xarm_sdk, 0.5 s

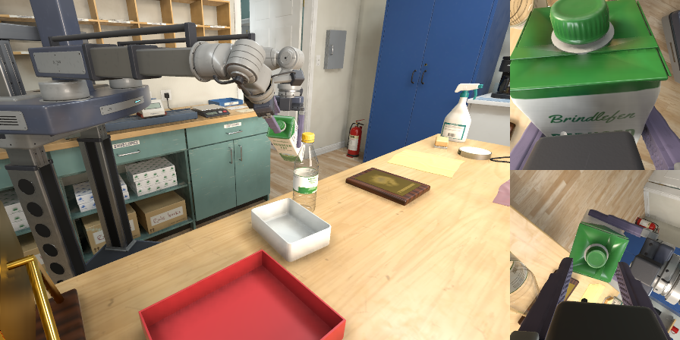R 740 -274 243, 19 77 -61, -8 63 77, 47. L 765 -175 151, -2 -10 -99, -97 24 0, 68. Camera 787 -987 398, -14 91 -39, 99 14 -2
right.set_servo_cartesian([740.1, -274.1, 243.1, 128.2, 10.5, 174.3])
right.set_gripper_position(499)
left.set_servo_cartesian([765.0, -174.8, 151.3, -180.0, -6.0, -104.1])
left.set_gripper_position(724)

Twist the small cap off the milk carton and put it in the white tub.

right.set_servo_cartesian([744.6, -258.1, 231.6, 131.6, 10.6, 175.5])
left.set_servo_cartesian([762.2, -187.9, 152.9, -180.0, -9.1, -104.1])
left.set_gripper_position(649)
